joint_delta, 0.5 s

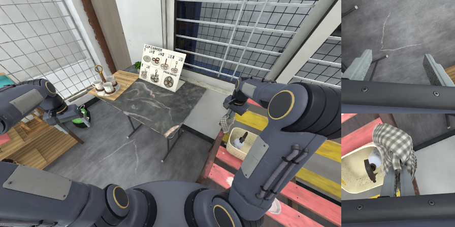R joints -20 26 -40 89 -7 61 40, 486 -349 389, 6 -8 -99, 80 60 0, 5. L joints 35 7 8 90 -20 75 2, 372 456 437, 0 0 -100, -42 91 0, 84. Torso joints 356. Base. Head 0 48. Camera 51 0 898, 67 0 -75, 0 -100 0

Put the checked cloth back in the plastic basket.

R660512485470562482425499 B500500500 E501500
